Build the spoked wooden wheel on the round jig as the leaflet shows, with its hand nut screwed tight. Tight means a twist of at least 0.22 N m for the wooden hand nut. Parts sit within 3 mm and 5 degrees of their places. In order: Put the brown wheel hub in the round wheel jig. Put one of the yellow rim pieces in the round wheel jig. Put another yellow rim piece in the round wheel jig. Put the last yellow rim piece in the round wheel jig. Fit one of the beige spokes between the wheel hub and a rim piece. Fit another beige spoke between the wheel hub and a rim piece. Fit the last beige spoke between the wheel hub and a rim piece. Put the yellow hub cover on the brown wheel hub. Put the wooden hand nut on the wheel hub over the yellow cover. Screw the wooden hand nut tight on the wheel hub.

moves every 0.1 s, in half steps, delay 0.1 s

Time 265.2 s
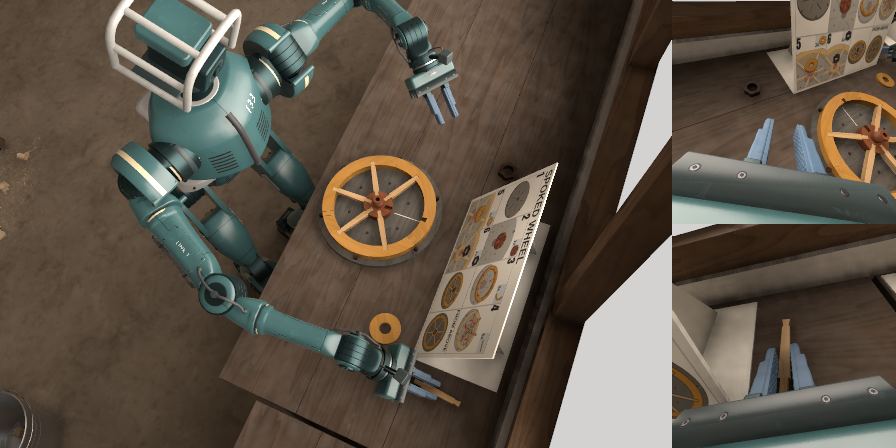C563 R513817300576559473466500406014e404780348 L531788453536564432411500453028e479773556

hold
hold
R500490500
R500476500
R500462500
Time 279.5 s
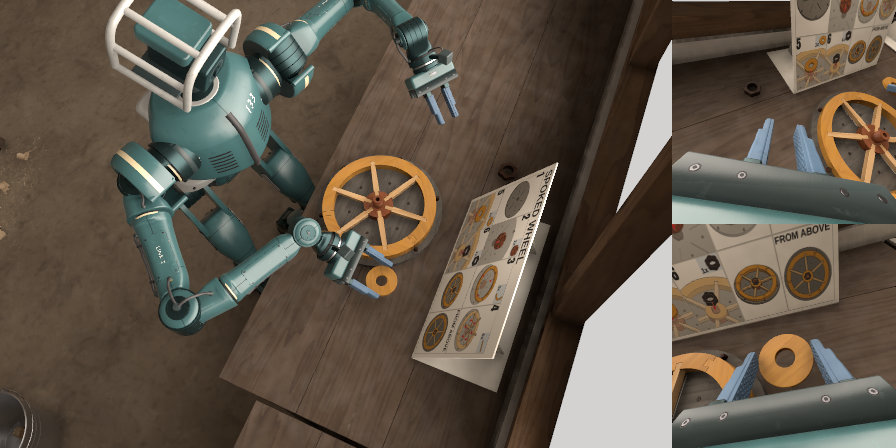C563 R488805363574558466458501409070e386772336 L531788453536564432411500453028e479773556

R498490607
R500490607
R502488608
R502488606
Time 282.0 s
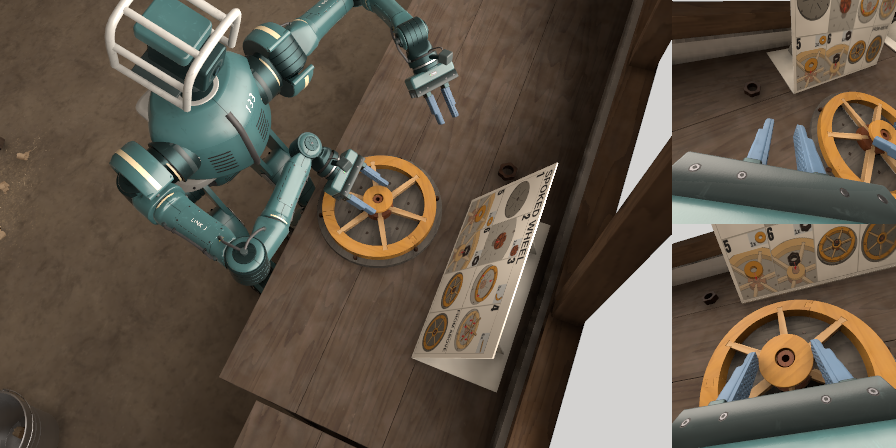C563 R489804412574559467459501409070e419768361 L531788453536564432411500453028e479773556

R500516500
R500516500
R500514500
R500510500
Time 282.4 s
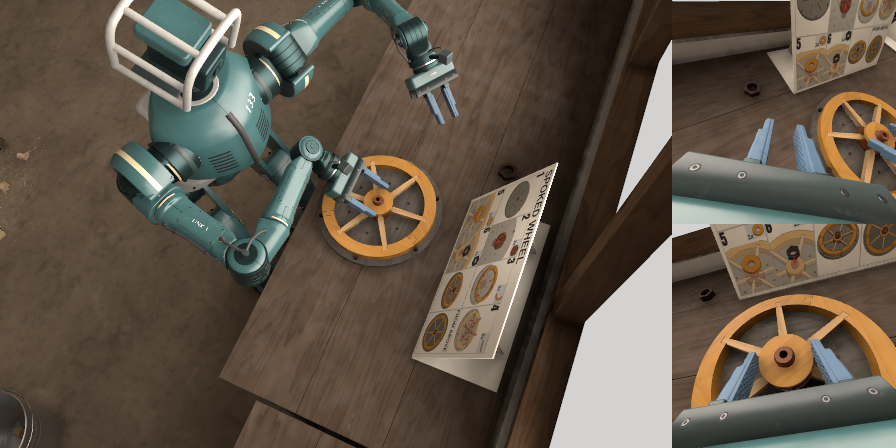C563 R489807412574559467459501409070e419770361 L531788453536564432411500453028e479773556

R500508502
R500508502
R500506500
hold
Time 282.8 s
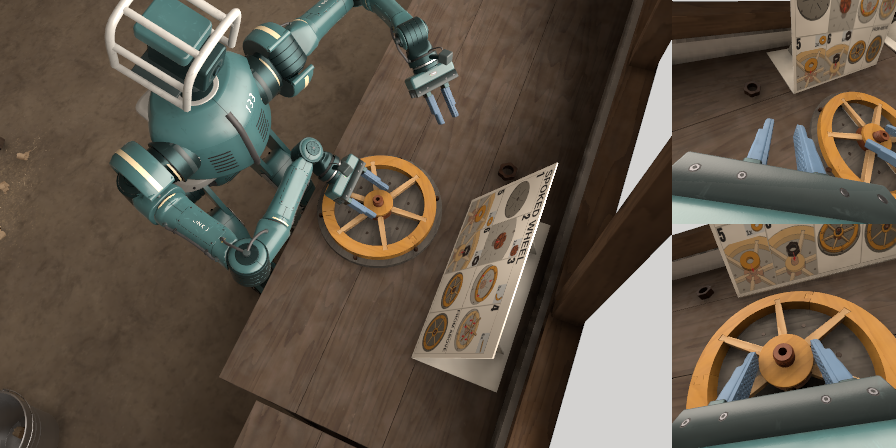C563 R489809412574558467459501409070e419771361 L531788453536564432411500454028e479773556

hold
R500502500
hold
hold
R500502500500500500521
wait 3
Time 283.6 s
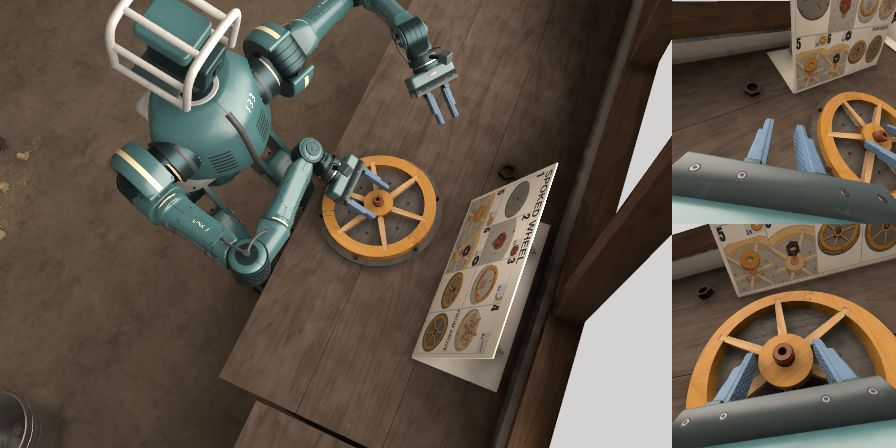C563 R489809412574558467459501409080e419771361 L531788453536564432411500453028e479773556

hold
hold
R500492500
R500480500
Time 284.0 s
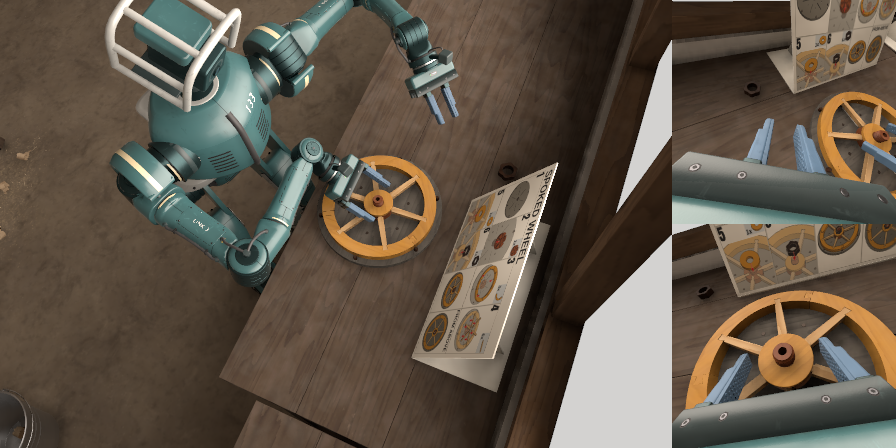C563 R489809412574558467459501409091e419771361 L531788453536564432411500453028e479773556

R500460500
R500440500
R500442498
R500462498
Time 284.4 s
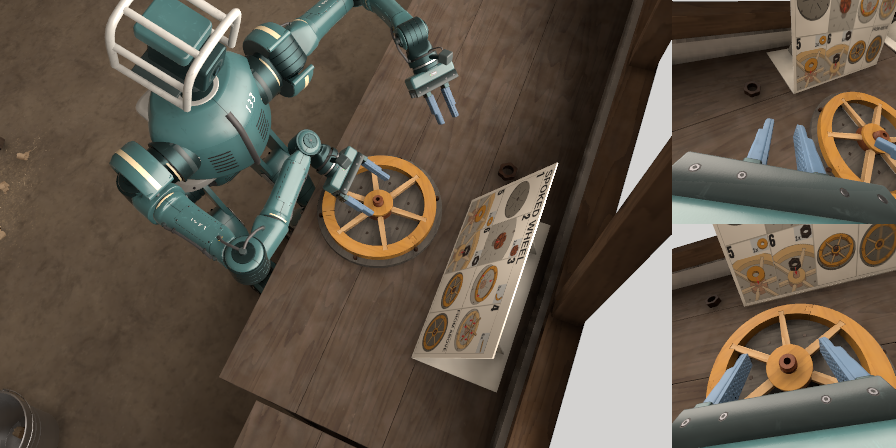C563 R488799412574558467459501409091e419767361 L531788453536564432411500454028e479773556

R502480500
hold
R500500500
hold
hold
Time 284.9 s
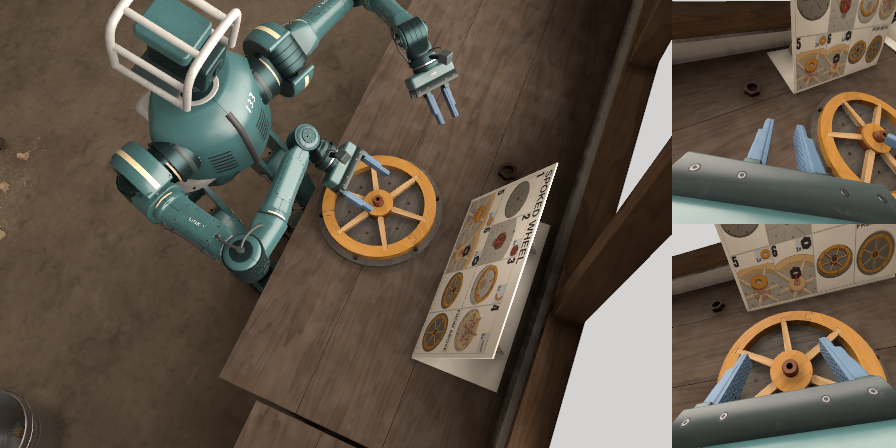C563 R489795412574558467459501409091e420764361 L531788453536564432411500453028e479773556

hold
R494498485500498500500 L509504495504498503536
R485496467500492502500e471490463 L518510491511498506500
R474492445502486502500e443490435 L531520483519496509500
R465490428502482502500e417492418 L542524476524494514500
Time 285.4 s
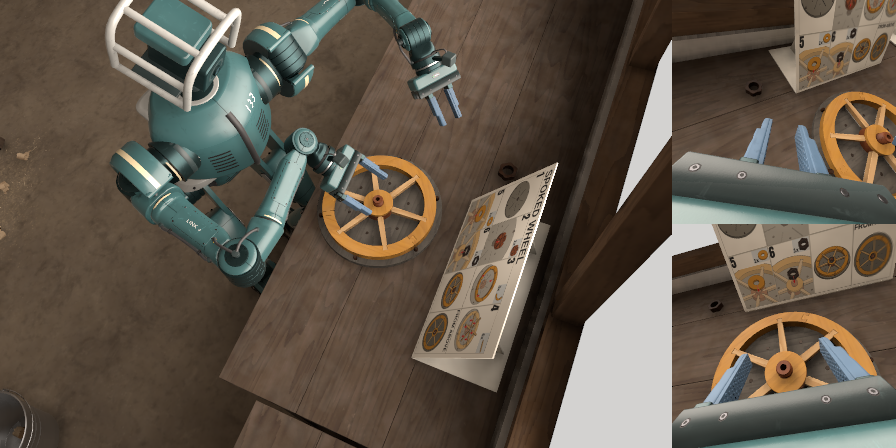C563 R487795409575559469461501408091e416764357 L533789453535568435412500453037e482770554

R459490413500480502500 L549528473528494516500
R457490408500478502500 L551530473530492517500
R457490410502476502500 L551530473530492517500
R455488408502476502500 L553530472531492519500
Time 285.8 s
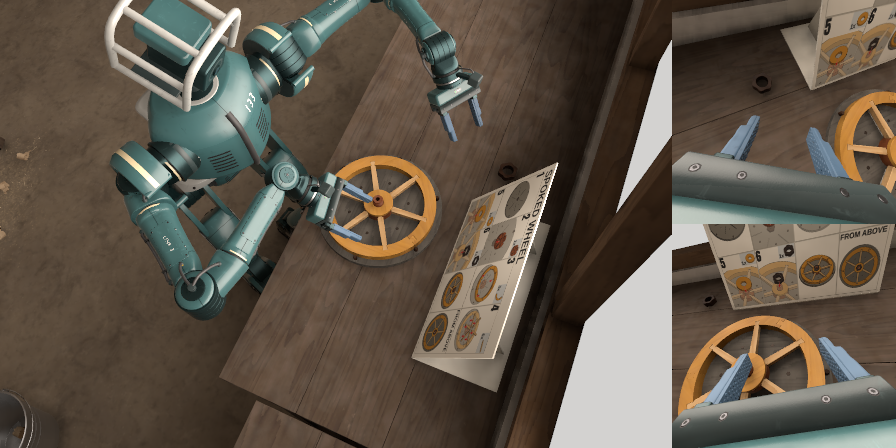C563 R479793391578560480475500403091e394762339 L543795447529583452414500449064e495757541

R455488408502478502500e360488462 L551530471529494519500e529472444
R455488408500478502500 L551528471529494519500e540466395
R457488410500478502500 L551528469531492519500e535464380
R462488417500480502500 L552522467529492519500e528478373
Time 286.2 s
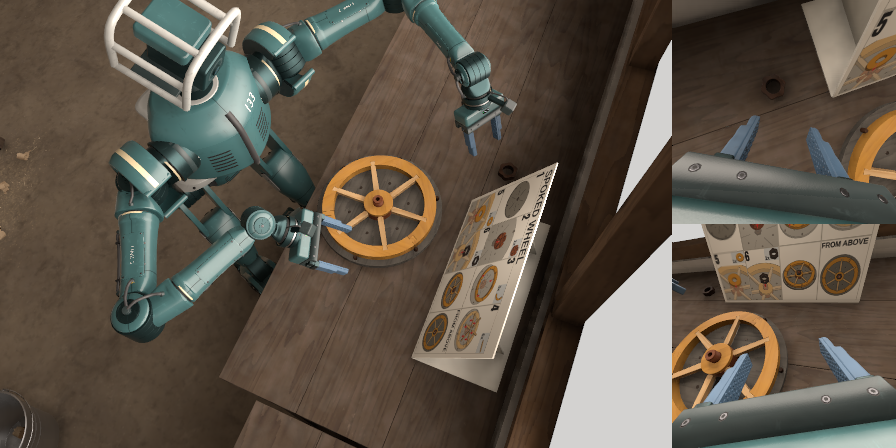C563 R469790371579561494493500400091e364761330 L554803441517595473417499444064e506748520

R471490439500486500500 L547526473526494518500
R482494461500490500500 L544524474524494516500
R491498478 L534518479518496513500
L522514487513496508500
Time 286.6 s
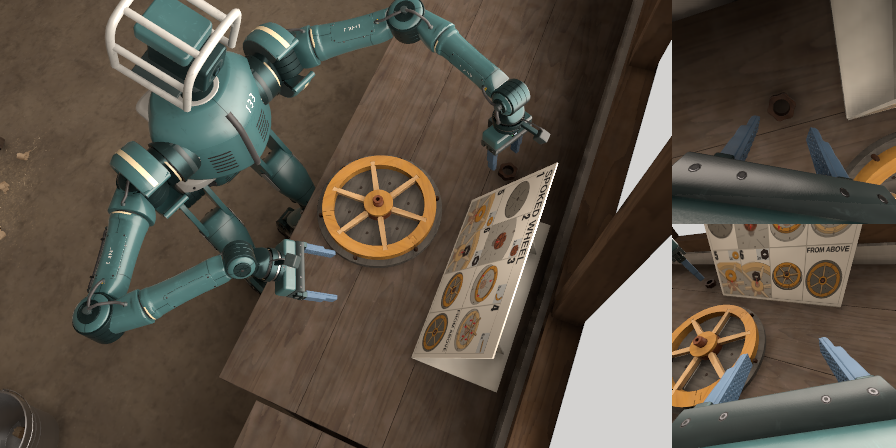C563 R462788357579561503504500400091e348760331 L564808434504600494420499440064e510747492

L513508496
L506502499502500500500
hold
hold
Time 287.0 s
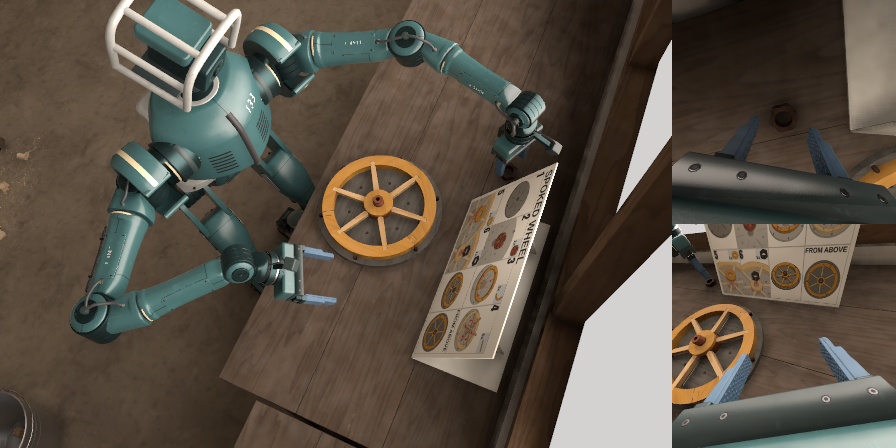C563 R462788356579561504505500400091e347760331 L567810432500600500421500439064e510750481

L500512500
L502526502
L502536502
L502538500
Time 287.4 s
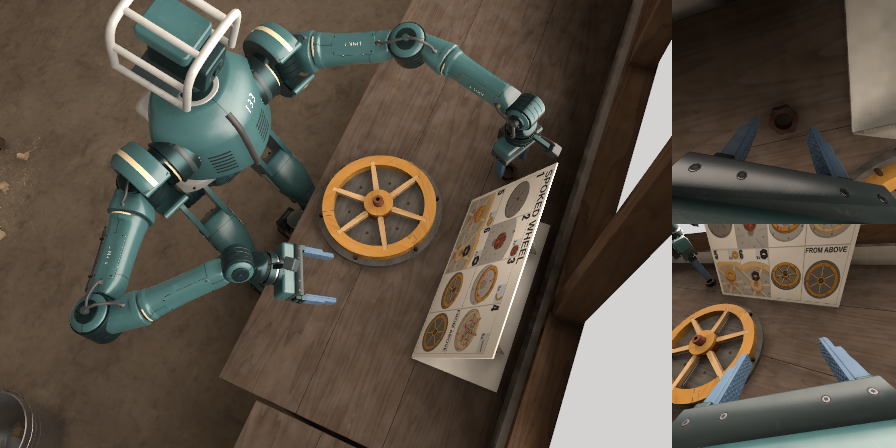C563 R462788356579561504504500400091e347760331 L567813432500600500420500439064e510752481

L500530498
L500520500
L500512500
hold
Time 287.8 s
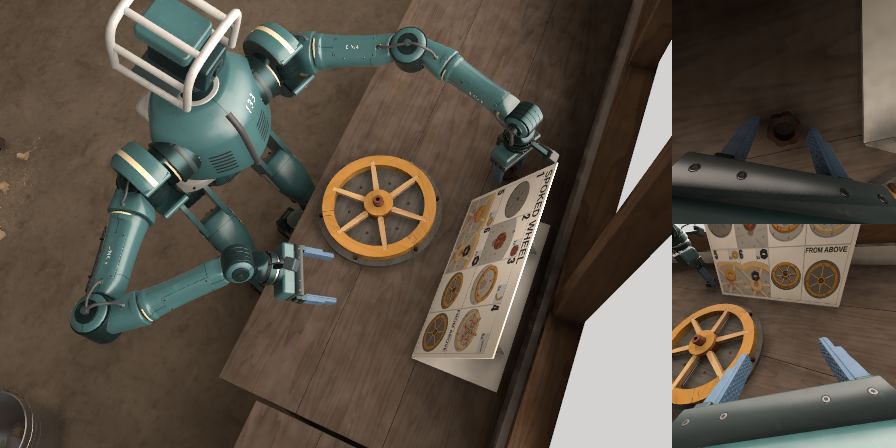C563 R462788356579561504504500400091e347760331 L567819432500600500420500439064e511755480

L500502500
L500500500500500500460
L500500500500500500460
L500500500500500500460
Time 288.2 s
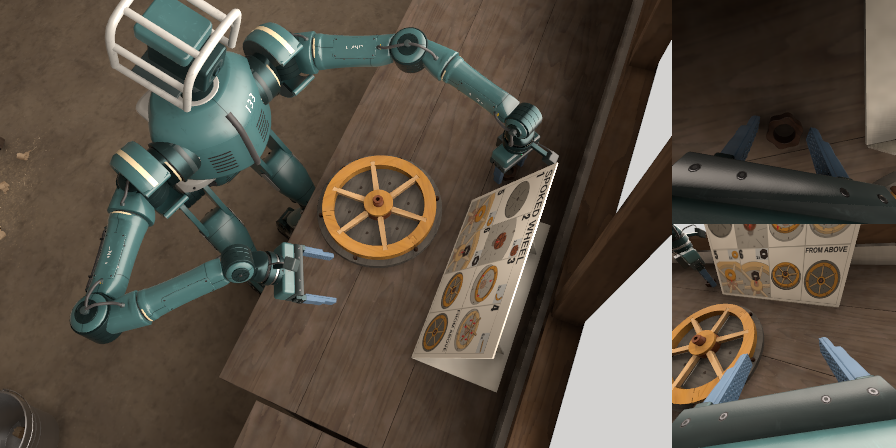C563 R462788356579561504504500400091e347760331 L568820432500600500420500439061e511755481

L500500500500500500460
L500500500500500500460
L500500500500500500490
L500498500500500500490
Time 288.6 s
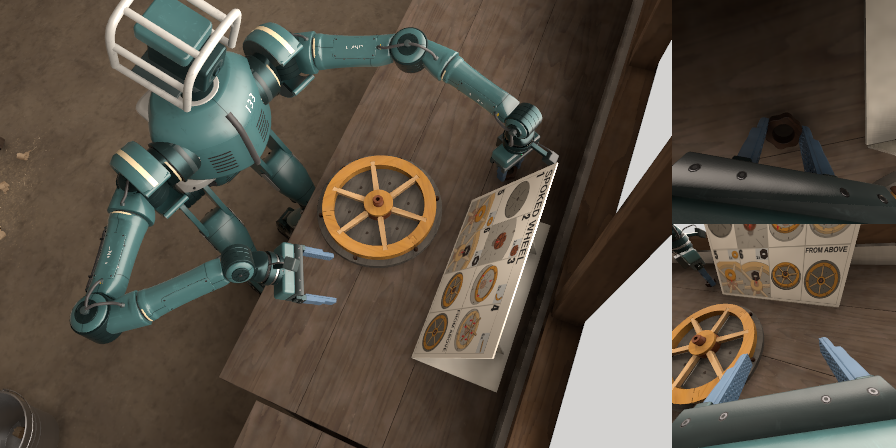C563 R462788356579561504504500400091e347760331 L568820432500600500420500439042e511755481

L500488500500500500490
L500476500
L500464500
L500456500
